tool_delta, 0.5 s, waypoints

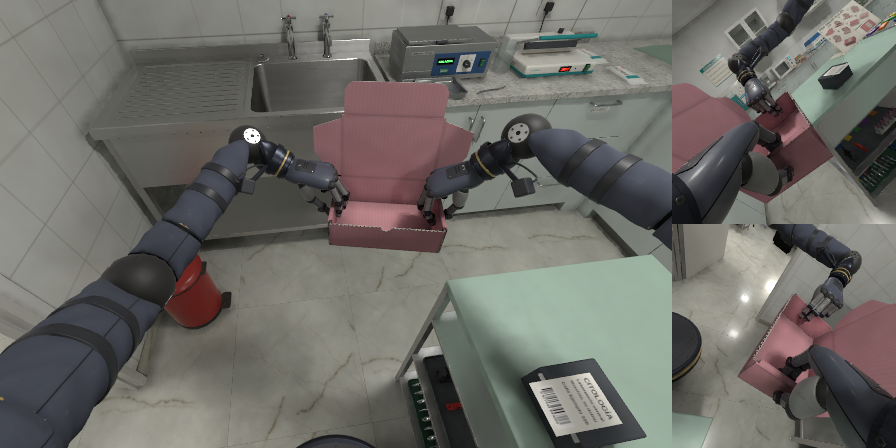R 218 483 437, 4 100 -1, -99 4 14, 3, tips 16 37 123, 25 55 124, 7 56 123, -10 43 56, -22 41 50. L -8 486 463, 35 93 -6, -93 36 12, 5, tips 15 -38 123, 24 -58 125, 7 -58 125, -10 -43 56, -22 -42 51. Base. Head 0 49. Camera 1515, 0 75 66, 100 0 0

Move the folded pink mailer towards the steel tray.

R501501499500500500497t504537479i495484493m498482490r500500501l500500500 L501500499500500500495t501487495i499507497m499507496r500501501l501500501 B354500501 E500499
